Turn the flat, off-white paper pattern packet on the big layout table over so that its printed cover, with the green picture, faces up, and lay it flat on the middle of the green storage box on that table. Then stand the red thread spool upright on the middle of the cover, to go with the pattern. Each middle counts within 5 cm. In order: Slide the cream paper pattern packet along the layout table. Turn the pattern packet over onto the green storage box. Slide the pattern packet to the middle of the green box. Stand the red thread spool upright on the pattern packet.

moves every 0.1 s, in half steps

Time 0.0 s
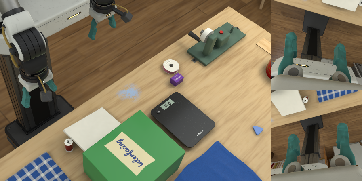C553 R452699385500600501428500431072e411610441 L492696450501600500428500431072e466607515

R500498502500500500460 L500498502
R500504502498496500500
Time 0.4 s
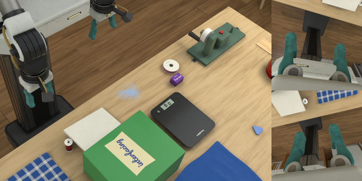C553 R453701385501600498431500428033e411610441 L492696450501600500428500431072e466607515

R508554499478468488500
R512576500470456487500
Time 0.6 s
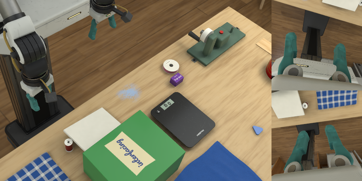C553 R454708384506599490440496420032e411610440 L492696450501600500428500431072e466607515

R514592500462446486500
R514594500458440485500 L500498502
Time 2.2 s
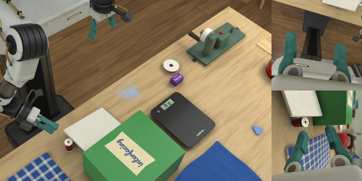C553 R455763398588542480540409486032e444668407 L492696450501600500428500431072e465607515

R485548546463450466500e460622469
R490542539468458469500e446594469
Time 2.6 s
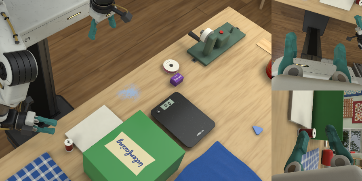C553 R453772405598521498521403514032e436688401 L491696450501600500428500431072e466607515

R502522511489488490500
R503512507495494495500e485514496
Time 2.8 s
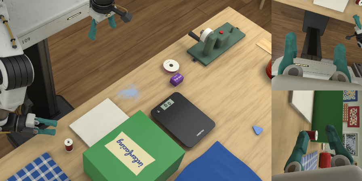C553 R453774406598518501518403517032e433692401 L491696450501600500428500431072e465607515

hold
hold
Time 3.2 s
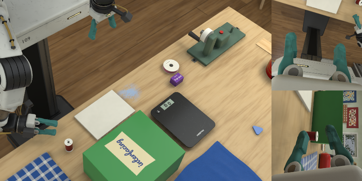C553 R454775406598518502517403518032e432692400 L492696450501600500428500431072e466607515

hold
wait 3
R495498507 L498510500
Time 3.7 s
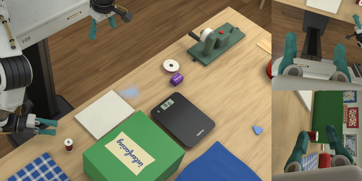C553 R454775406598518502517403518032e432692400 L492696450501600500428500431072e466607515

R492498513500502498500e485500492 L499524496
R487498520502504498500e470502485 L502550490
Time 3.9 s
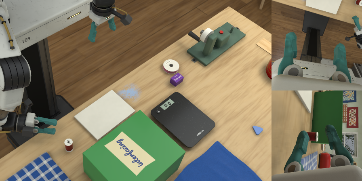C553 R453775407598517501517403518032e431692400 L492699449500600500428500431072e466607513

R481498527505506497500e460504482 L506572485
R472496538505508495500e456510483 L507594479500502500500
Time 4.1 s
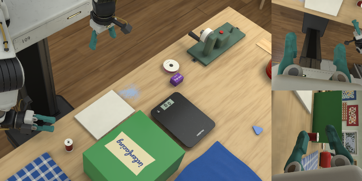C553 R451775410599516499516403516032e427693398 L492707447500600501428501431072e469607508

R468498548507508495500e450520484 L510608477
R467502556507510493500e439528486 L509614479498502500500
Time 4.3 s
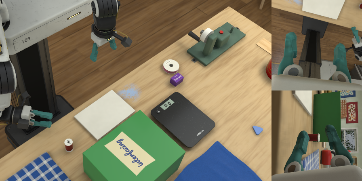C553 R448774413599515496516402514032e422694396 L493716445500600501427501431072e473610499

R471506558507512491500e429538491 L511614481
R475514559508512489500e421548500 L511612481
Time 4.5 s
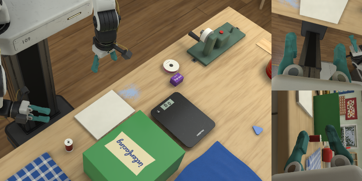C553 R445775420599512491513401510032e416698395 L494730443500600501427501432072e477615490

R481522558510512487500e433558512 L509616481498502498500
R490530549508512487500 L509616479
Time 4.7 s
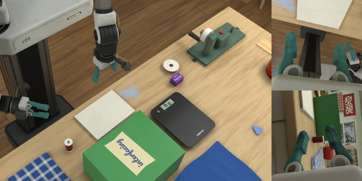C553 R443778426599508487508401506032e408703396 L495742440500600501426501432072e480621481

R495536544508510489500e459564530 L510620477
R501536533506508491500e457554530 L510618475496502499500
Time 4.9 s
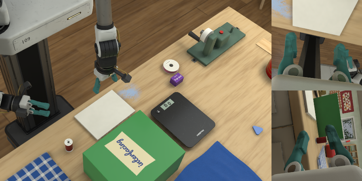C553 R443782429599504484505400503032e405710399 L496754438500600501426501432072e483629472

R502534525505508493500 L508616477
R503528517505506495500 L507612481
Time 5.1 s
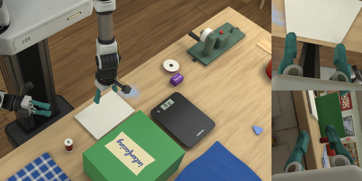C553 R443785431598502481502400501032e401715402 L497765435500600501426501433072e486639466

R504522511505504497500 L508602485
R503516507502502498500 L506584487
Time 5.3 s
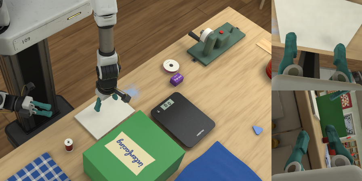C553 R444787432598501480501400500032e400717405 L497775434500600501426501433072e488648461

R501510504 L504564490
R500504502500500500500 L503540494
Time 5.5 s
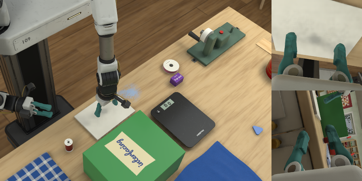C553 R444788432598500480500400500032e400719405 L498781433500600500426500433072e488655459

R500500502 L502524498
hold
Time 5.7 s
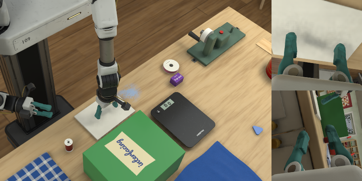C553 R444788432598500480500400500032e400719406 L498783432501600500426500433072e489658458

hold
L500498502
L500500502500502500500
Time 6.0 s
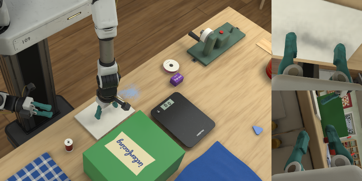C553 R444788432598500480500400500032e400719406 L498783432501600500426500433072e488658458

hold
L500498502500500500500
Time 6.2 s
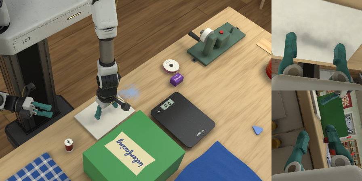C553 R444788432598500480500400500032e400719406 L498784432501600500425500434072e489658458

L499500504
L499508504
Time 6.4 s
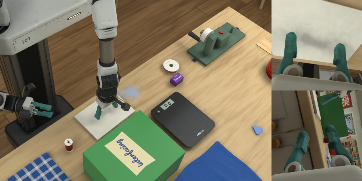C553 R444788432598500480500400500032e400719406 L498784432501600500426500433072e488658458

L500516502
L500522502
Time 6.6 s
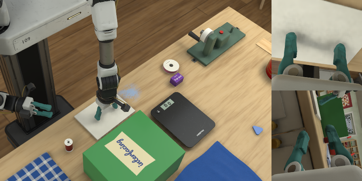C553 R444788432598501480500400500032e400719406 L498786432501600500426501433072e489660458

L498520502
L495514503500502500500
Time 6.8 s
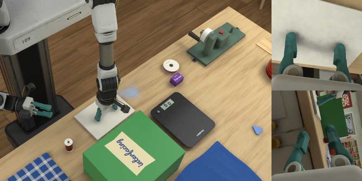C553 R444788432598500480500400500032e400719406 L498787432501600500426500433072e489662457

L483508503500510500500
L465506505500518500500
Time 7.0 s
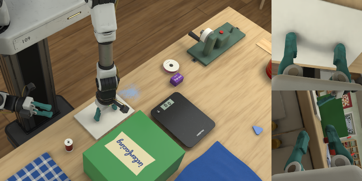C553 R444788432598501480500400500032e400719406 L497787432501600500423500436072e488662457

L448504506500526500500
L440502509500530500500
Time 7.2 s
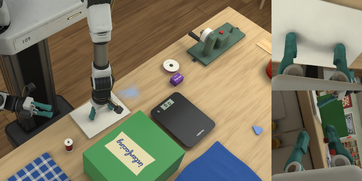C553 R444788432598501480500400500032e400719406 L492787432501600499418500443072e485661456

L438502508500532500500
L438502508502532500500
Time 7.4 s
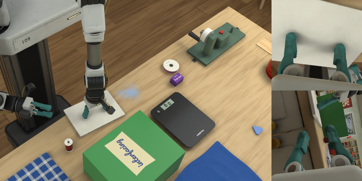C553 R444788432598500480500400500032e400719406 L487787433501600499414501450072e482660455

L446502508502528500500
L458502508500522500500
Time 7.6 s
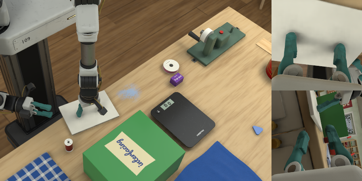C553 R444788432598500480500400500032e400719406 L481787433501600500408501460072e478660454

L473502506500514500500
hold
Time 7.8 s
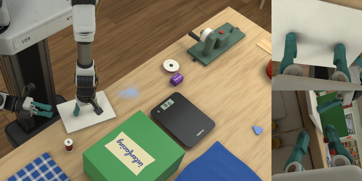C553 R444788432598500480500400500032e400719406 L478787434501600499407501464072e476660454

hold
hold
R509498507 L499492504
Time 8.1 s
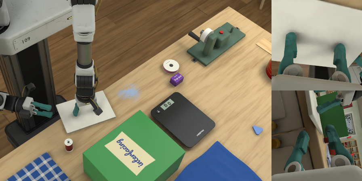C553 R444788432598501480500400500032e400719406 L478787434501600500407501464072e476660454

R520498511 L499482504
R536496518e497502504 L507464505
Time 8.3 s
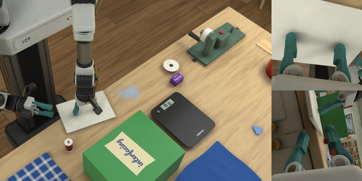C553 R446788433598500480500400500032e401719406 L478786434501600500407501464072e476658454

R546496519500498500500e489504504 L517450509498498500500
R547498522 L537436512496494499500
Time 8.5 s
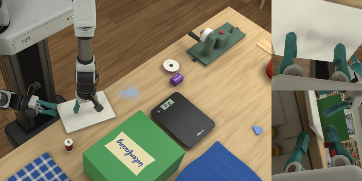C553 R449788434598500480500400500032e400719406 L479783434501600499407501464072e477654456

R543498521e493508505 L554428515496492497500
R537498520e483508507 L576424518494490497500
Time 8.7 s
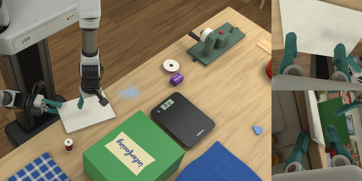C553 R455788436598500481500400500032e400720407 L485774435502600497408500461072e480647459

R529498519e476508508 L588422520494488497500
R522498516 L596422523493488495500
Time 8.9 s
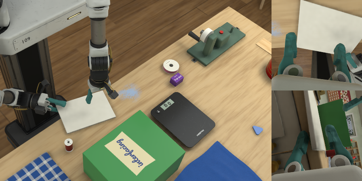C553 R457788437598500481500400500032e397721408 L491769437502600496409500458072e485641464

R514498512 L596424523493488495500
R509498507 L598424523493488495500
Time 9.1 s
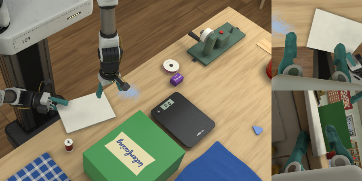C553 R460788439598500481500400500032e397721408 L502759439505600493411501454072e489635470

L598424523494486497500
L598424522494486497500
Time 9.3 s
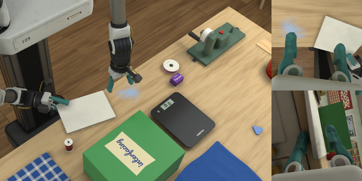C553 R460788439598500481500400500032e397721408 L512752441506599491413501450072e493630477

L598426523492486497500
L586432522493490495500
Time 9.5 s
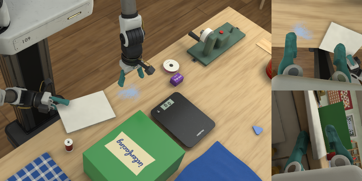C553 R460788439598500481500400500032e397721408 L521744443508599489416500446072e496626484

L572442519495490495500
L550458514
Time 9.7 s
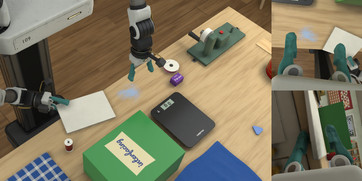C553 R460788439598501481500400500032e397721408 L529739445510599487418500443072e497623489

L531472507498496500500
L516486502498498500500
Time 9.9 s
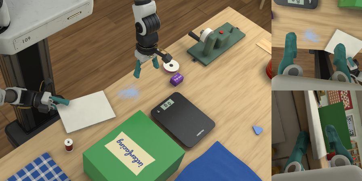C553 R460788439598501481500400500032e397721408 L532736446510599486418500442072e498623491

hold
hold
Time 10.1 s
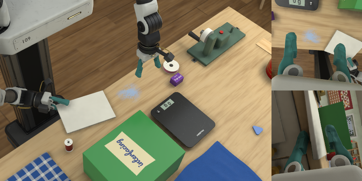C553 R460788439598501481501400500032e397721408 L533735445510598486419500442072e498623491

hold
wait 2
L497498504
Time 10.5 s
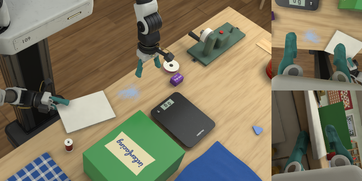C553 R460788439598501481500400500032e397721408 L533735446510598486419500442072e498623491

hold
hold
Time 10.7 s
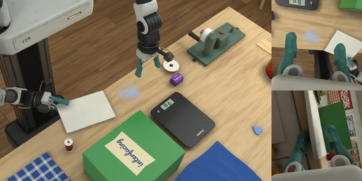C553 R460788439598501481501400500032e397721408 L533735446510598486419500442072e498622491

hold
R498500502500500500468
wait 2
R500498502
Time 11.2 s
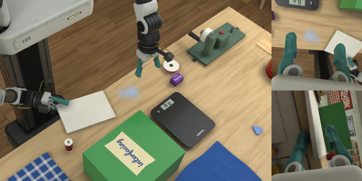C553 R460788439598501481501400500030e397721408 L533735446510598486419500442072e498622491

hold
hold
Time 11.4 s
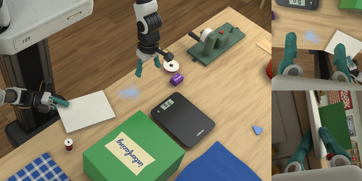C553 R460788439598501481501400500008e397721408 L533735446510598486419500442072e498622491

hold
hold
R500494500
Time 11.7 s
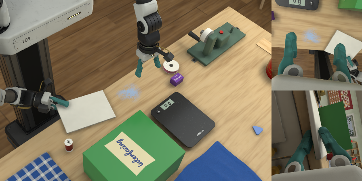C553 R460788439598501481501400500008e397721408 L533735446510598486419500442072e498622491

R500486500
R502468500502500498500
